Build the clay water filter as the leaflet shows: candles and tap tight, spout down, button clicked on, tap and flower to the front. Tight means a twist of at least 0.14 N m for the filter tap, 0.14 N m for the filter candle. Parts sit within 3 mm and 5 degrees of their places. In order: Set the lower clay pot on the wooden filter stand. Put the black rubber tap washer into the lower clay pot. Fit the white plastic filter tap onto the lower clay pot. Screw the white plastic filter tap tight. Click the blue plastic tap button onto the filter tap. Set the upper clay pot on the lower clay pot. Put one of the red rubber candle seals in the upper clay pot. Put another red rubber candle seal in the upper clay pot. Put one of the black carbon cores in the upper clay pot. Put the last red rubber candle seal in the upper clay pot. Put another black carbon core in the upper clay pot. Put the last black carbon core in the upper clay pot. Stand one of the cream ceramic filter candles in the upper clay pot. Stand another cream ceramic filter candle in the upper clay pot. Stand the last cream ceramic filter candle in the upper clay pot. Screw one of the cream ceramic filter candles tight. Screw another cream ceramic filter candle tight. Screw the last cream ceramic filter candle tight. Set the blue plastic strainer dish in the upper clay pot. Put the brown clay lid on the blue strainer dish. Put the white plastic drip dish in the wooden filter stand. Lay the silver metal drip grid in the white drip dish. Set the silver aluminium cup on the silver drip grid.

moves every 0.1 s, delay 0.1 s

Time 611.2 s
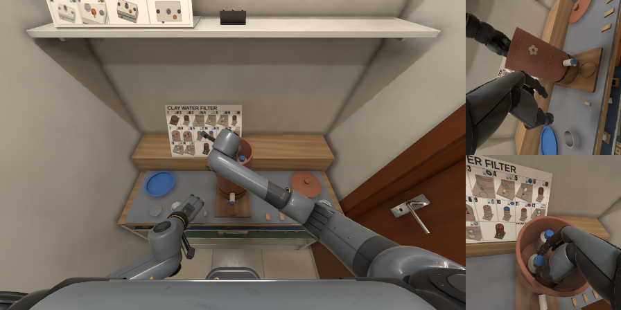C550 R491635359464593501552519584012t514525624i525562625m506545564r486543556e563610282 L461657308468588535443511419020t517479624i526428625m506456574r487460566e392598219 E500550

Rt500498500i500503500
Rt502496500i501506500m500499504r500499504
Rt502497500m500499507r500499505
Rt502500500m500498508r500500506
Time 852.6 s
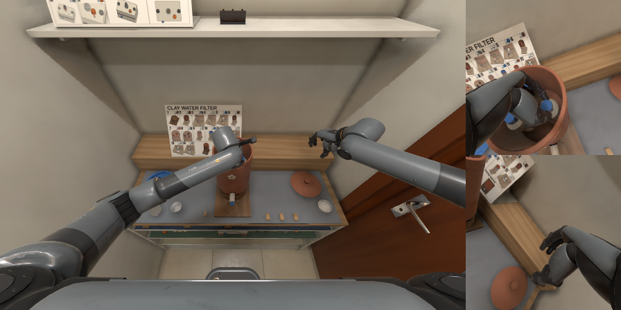C550 R594627364508600501472501596052t517512624i527581625m506581624r487541566e627560258 L511636360527595487505485401010t516473624i525438624m506455564r487458557e425602286 E500550

L500501502499517500500r500499499e491489506
L500501502499517500500
L500501502499518500500
L500501501499517500500
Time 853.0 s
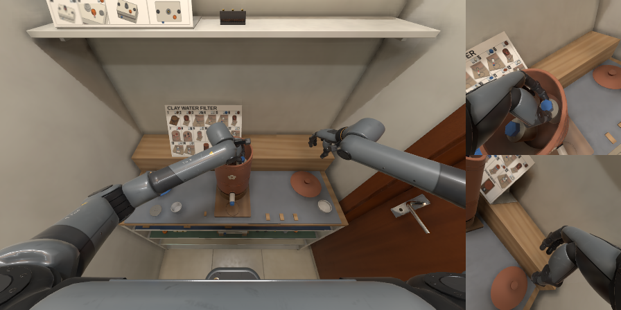C550 R594628364508600501472501596052t517512624i527581625m506581624r487541566e627560258 L511636360523595480479485403010t516473624i525438624m506455564r486458556e422597289 E500550

L500501501500517500500
L500501501500517500500
L500501501499514500500
L500501501499510501500
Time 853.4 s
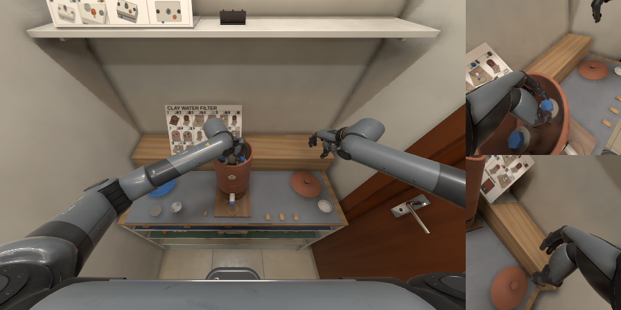C550 R594628364508600501472501596052t517512624i527581625m506581624r487541566e627560258 L511636360518595475457485411010t516473623i525437624m506455564r486458556e422594291 E500550

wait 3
Lt501492498i499506498
Lt500501500i500501500
Li500499500
Lt500502500i500498500
Lt500502500i500497500
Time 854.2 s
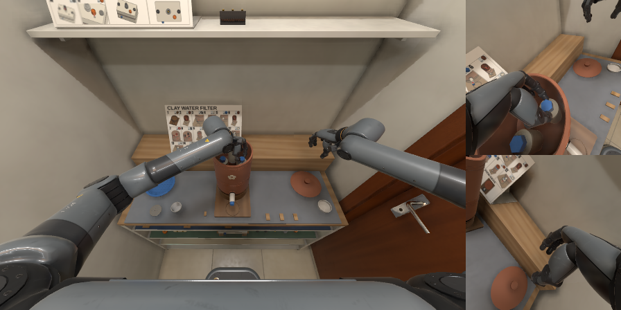C550 R594628364508600501472501596052t517512624i527581625m506581624r487541566e627560258 L511636360516595474453484413013t516475624i525436624m506455564r486458556e422593292 E500550

L499501500500501500500t500502500i500497500
Li500497500
hold
L500500500500497500500
L500500499500493500500
